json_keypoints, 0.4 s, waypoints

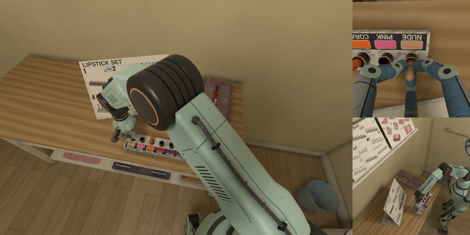R 410 399 68, -4 -4 -100, 70 71 -6, 9, tips 0 -13 146, 10 6 146, -10 6 146. Base. Head -3 56. Camera 41 207 746, 56 -3 -83, -5 -100 0
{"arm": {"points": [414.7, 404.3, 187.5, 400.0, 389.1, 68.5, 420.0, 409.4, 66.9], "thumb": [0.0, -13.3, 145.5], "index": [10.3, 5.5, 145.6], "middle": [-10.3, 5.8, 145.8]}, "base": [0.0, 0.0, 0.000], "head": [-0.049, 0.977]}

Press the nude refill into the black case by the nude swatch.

{"arm": {"points": [414.7, 404.2, 180.8, 403.0, 392.1, 61.6, 417.0, 406.3, 60.5], "thumb": [0.0, 0.9, 137.6], "index": [-6.0, -6.2, 134.5], "middle": [6.8, -5.9, 133.8]}, "base": [0.0, -0.1, 0.000]}
